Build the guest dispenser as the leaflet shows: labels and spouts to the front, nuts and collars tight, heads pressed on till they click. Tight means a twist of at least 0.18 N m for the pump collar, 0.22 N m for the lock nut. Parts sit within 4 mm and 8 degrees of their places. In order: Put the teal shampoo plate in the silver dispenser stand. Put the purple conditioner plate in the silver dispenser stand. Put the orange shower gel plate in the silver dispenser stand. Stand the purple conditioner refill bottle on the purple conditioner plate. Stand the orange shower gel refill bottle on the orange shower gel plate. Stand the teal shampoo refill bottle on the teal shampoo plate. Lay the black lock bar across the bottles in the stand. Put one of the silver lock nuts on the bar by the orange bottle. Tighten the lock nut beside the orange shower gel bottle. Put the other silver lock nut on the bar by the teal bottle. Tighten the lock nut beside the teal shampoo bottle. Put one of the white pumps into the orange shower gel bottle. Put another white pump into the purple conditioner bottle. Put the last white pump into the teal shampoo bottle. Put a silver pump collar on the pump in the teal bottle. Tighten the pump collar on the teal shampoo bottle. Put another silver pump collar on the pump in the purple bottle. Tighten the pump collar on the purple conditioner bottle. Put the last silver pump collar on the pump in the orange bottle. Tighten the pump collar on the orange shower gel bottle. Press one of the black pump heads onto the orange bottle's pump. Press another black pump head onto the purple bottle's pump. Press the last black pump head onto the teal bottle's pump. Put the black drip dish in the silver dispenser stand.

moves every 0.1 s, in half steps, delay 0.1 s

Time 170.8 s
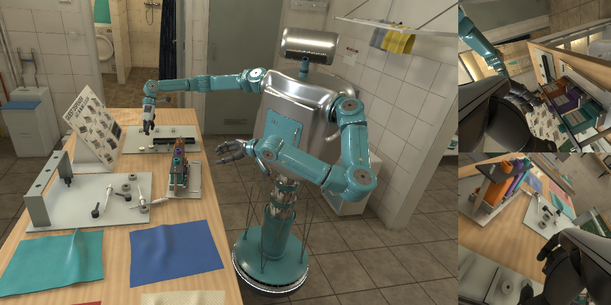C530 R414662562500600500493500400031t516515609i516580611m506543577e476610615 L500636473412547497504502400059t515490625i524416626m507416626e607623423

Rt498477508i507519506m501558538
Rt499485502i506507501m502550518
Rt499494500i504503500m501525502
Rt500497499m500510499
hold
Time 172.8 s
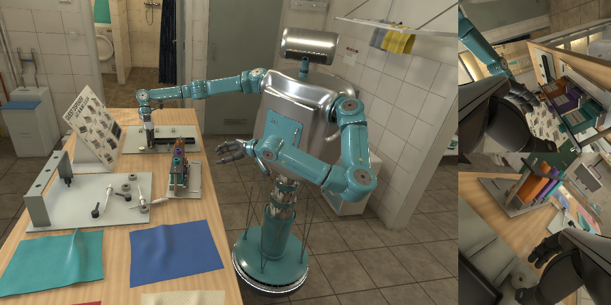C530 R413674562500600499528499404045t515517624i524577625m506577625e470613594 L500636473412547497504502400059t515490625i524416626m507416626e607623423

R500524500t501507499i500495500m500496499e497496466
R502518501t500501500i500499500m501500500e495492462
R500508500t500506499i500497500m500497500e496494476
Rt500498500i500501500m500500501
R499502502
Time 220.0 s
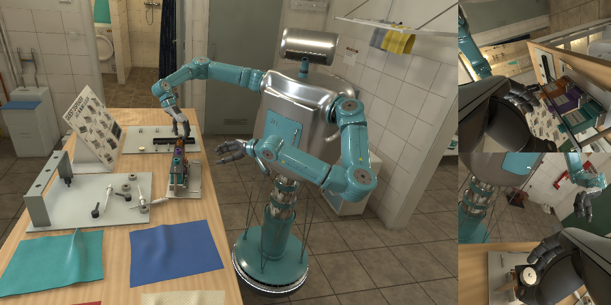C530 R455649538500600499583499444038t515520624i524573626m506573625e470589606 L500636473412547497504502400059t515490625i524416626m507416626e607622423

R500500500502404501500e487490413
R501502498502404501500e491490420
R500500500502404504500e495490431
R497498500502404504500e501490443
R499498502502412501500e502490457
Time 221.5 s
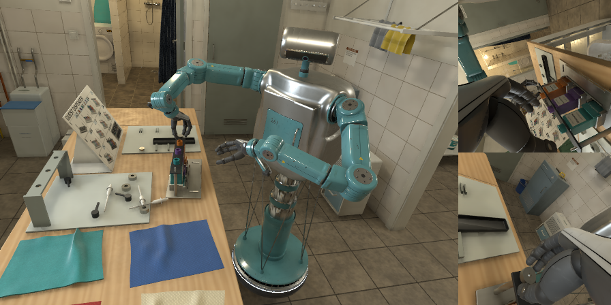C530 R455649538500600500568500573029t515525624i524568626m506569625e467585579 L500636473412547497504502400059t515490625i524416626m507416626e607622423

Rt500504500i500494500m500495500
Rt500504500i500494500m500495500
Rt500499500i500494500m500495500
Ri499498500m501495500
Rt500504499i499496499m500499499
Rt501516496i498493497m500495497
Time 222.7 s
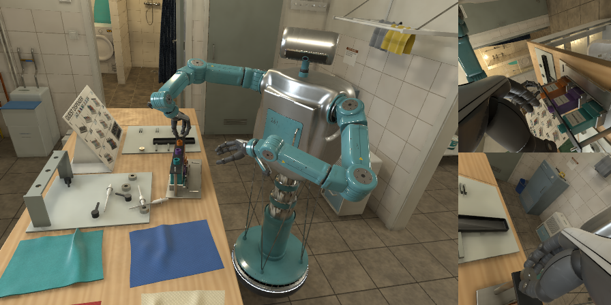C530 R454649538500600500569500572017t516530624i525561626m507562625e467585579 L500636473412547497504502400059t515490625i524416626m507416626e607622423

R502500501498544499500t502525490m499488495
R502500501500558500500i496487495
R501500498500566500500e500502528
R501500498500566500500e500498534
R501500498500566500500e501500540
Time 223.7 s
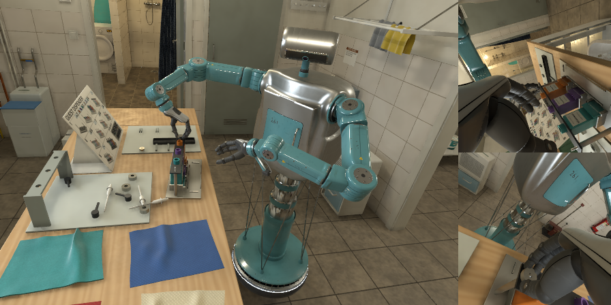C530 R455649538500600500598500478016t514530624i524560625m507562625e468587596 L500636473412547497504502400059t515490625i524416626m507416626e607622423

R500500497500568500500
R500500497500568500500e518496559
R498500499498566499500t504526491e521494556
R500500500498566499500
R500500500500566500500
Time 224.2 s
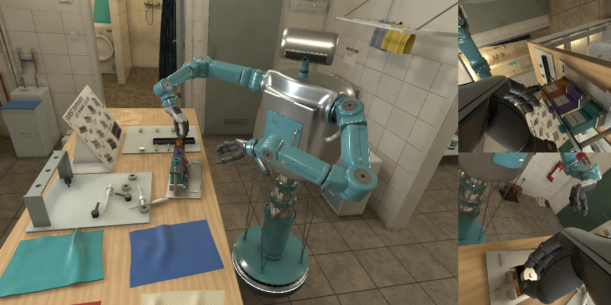C530 R455649538500600500567500426016t515530624i524560625m507562625e472587612 L500636473412547497504502400059t515490625i524416626m507416626e607622423

R500500500500566500500
R498500499500566500500
R498500499499566502500
R497500500499568502500
R499500502498568499500
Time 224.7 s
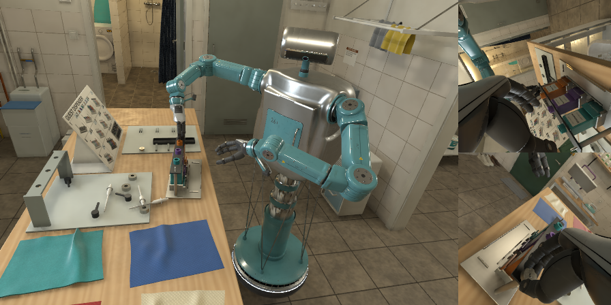C530 R455649538499600500513501401016t515530624i524560625m507562625e479588625 L500636473412547497504502400059t515490625i524416626m507416626e607622423

R499500502500566497500
R499500502501566498500
R499500502500568500500
R502500501500568500500e495492496
R502500501500568500500
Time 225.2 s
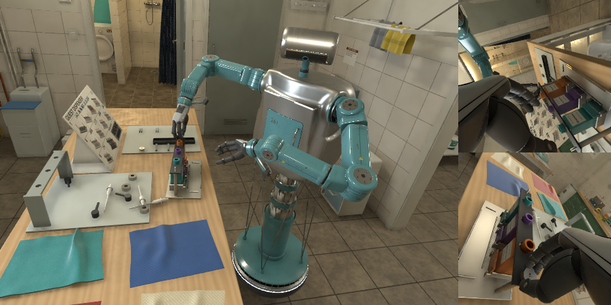C530 R455649538500600500454500411016t515530624i524560625m507562625e482589629 L500636473412547497504502400059t515490625i524416626m507416626e607622423

R500498500500568500500
R499498502500568500500
R499500502500568500500
R500500500502568501500e468482445
R502500501502568501500e469478437
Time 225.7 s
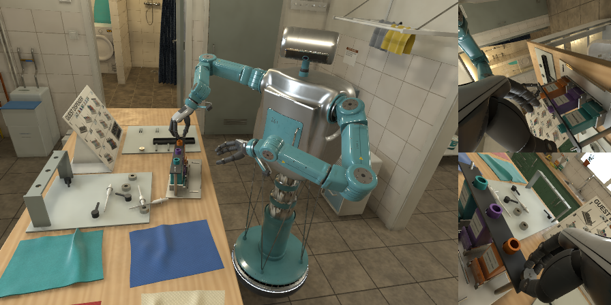C530 R455649538500600499411500454016t515531624i524560625m507562625e477587622 L500636473412547497504502400059t515490625i524416626m507416626e607622423

R502500501501568498500e471480434
R502500501501568498500e474486431
R502500501500566500500e478490432
R502500501500566500500e481492435
R503498500500566500500
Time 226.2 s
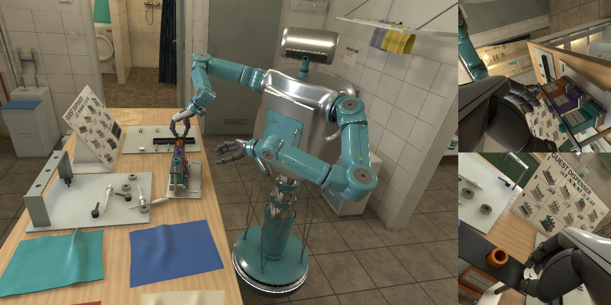C530 R454649538500600500401500513016t516531624i524560625m507562625e470583605 L500636473412547497504502400059t515490625i524416626m507416626e607622423

R503498500501566498500
R503500500501566498500
R503500500500566500500t503524491i498488496m499487494
R503500500500556500500e498492459
R501500498500540500500e500482469
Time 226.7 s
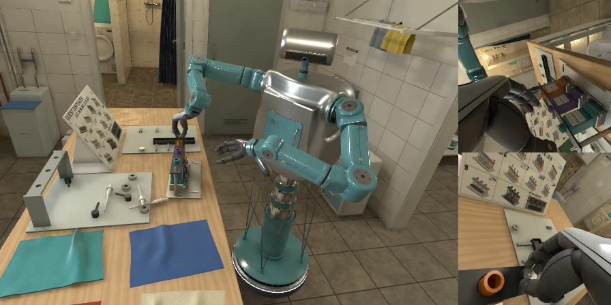C530 R454649538500600500426500567016t516531624i524560626m507562625e468583590 L500636473412547497504502400059t515490625i524416626m507416626e606622423

R501500498498522499500e501486483
hold
hold
hold
R501500498500500500500
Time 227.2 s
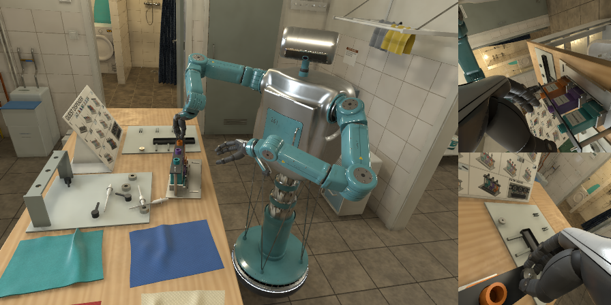C530 R454649538500600500441500580016t516531624i524560626m507562625e468581586 L500636473412547497504502400059t515490625i524416626m507416626e607622423

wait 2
Rt501514496i499493498m499492497
Rt500501500i500499500m500499500
Rt500499500i500501500m500501500
Rt500499500i500502500m500501500
Rt500498499i499502499m500502499
Rt500498500i499502500m500502500
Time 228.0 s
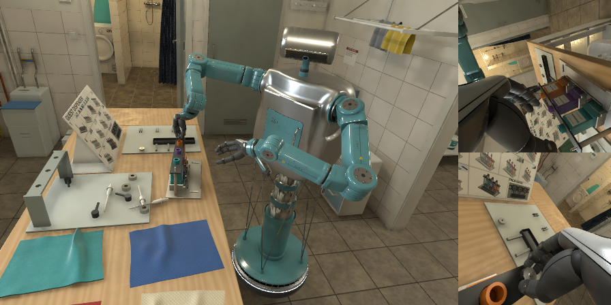C530 R454649538500600500441500581020t516529624i525563626m507565626e468581586 L500636473412547497504502400059t515490625i524416626m507416626e607622423

Rt500493500i500510500m500508500
Rt500492500i500513499m500510499
Rt499494500i500509499m500506499
Ri499503500m500502500
hold
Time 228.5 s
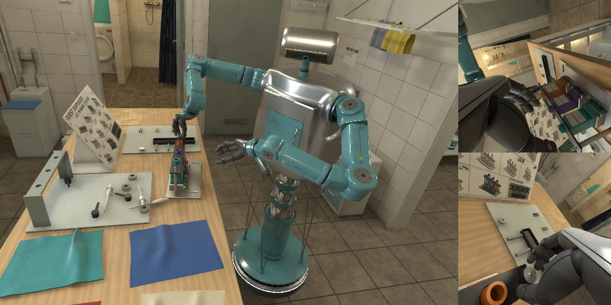C530 R455649538500600500441500580038t516521624i524574625m506574625e468581586 L500636473412547497504502400059t515490625i524416626m507416626e607622423

hold
R500500500500490500500i500499500
R502500501500472500500
R500500503500450500500
R499498502500426500500
R499498502500412500500e511492571 Le498500499
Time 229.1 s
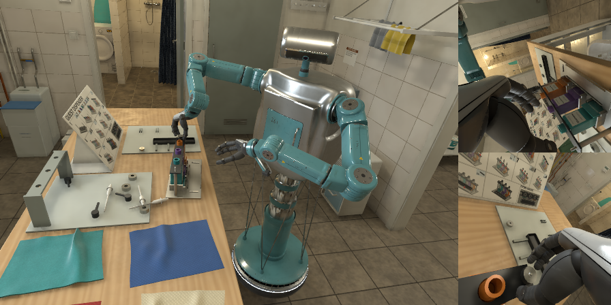C530 R455649538500600500426500567038t515520624i524574626m506574625e468581590 L500636473412547497504502400059t515490625i524416626m507416626e607622423

R500500503500406500500e517496582
R502500501500404500500
R503500500500404500500
R502500501498406499500
R500500500498406499500
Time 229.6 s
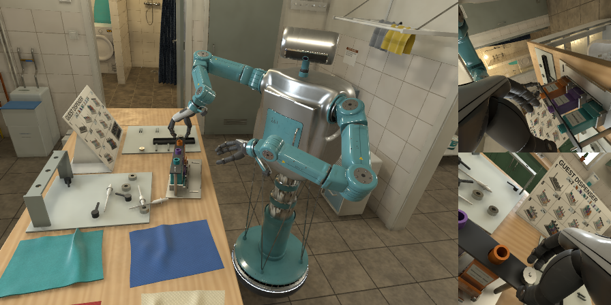C530 R455649538500600501401500489038t515520624i524574626m506574625e473582611 L500636473412547497504502400059t515490625i524416626m507416626e607622423

R499500502498406499500
R499500502500408500500
R497500500498410499500
R497498500498414499500
R497498500498420499500
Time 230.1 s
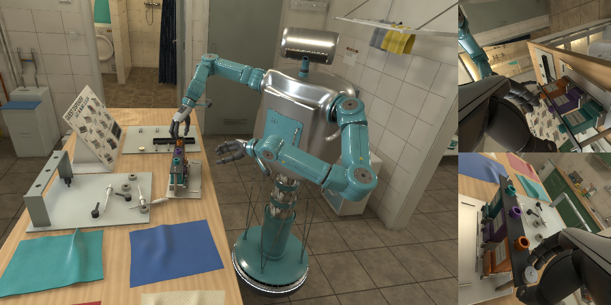C530 R455650538500600501443501418038t515520624i524574626m506574625e481588628 L500636473412547497504502400059t515490625i524416626m507416626e607622423

R500500500500422500500
R498502499500420500500
R498500499500416500500
R500500500498410499500
R501500498498404499500
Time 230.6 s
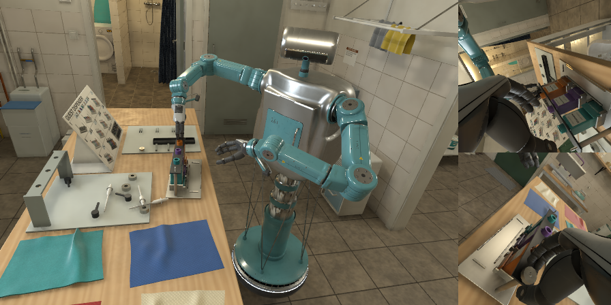C530 R455649538500600501512501401038t515520624i524574626m506574625e479588625 L500636473412547497504502400059t515490625i524416626m507416626e607622423

R501500498500404500500
R503500497500404500500
R501500498500404500500
R501500498500404500500e475496411
R500500500502404501500e481494414
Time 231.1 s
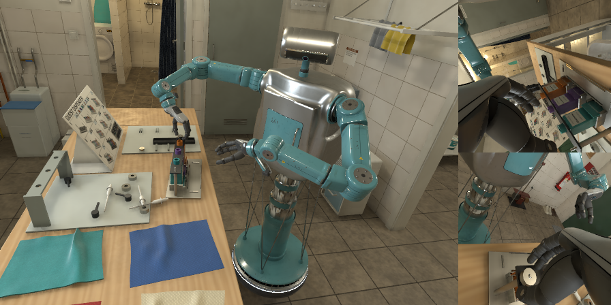C530 R455649538500600500584500445038t515520624i524574626m506573625e470588606 L500636473412547497504502400059t515490625i524416626m507416626e607622423

R500500500502404501500e487492416
R500502500502404501500e491490420
R498500499500404503500e497488429
R499500502502404504500e499490442
R499500502502414501500e502492457
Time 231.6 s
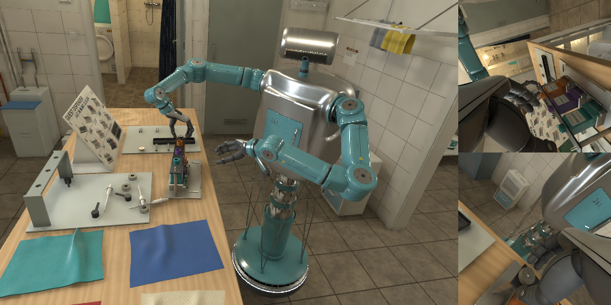C530 R455649538501600499596500529038t515520624i524574626m506573625e467586585 L500636473412547497504502400059t515490625i524416626m507416626e607622423

R498500499502434501500
R498500499502458501500
hold
R500500500500496500500
hold
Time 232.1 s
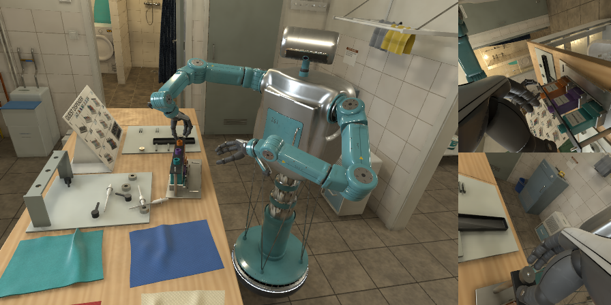C530 R455649538500600500569500572038t515520624i524574626m506573625e468585578 L500636473412547497504502400059t515490625i524416626m507416626e607622423

hold
R500500503i500499500m500499500
R499500504t501507499i500496499m500496499
Rt500501500i500497500m500498500
Rt500506499i500496499m500497499
Rt501513497i499493498m500494498
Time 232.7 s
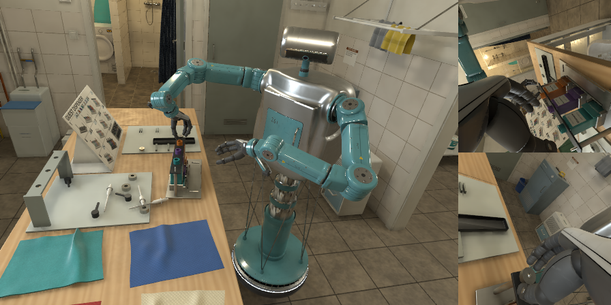C530 R455649538500600500569500572032t516524624i524571625m506571625e467585579 L500636473412547497504502400059t515490625i524416626m507416626e607622423

Rt500502500i500499500m500499500
Rt500496501i500503501m500502501
Ri501499501m500498501
Rm500496501
hold
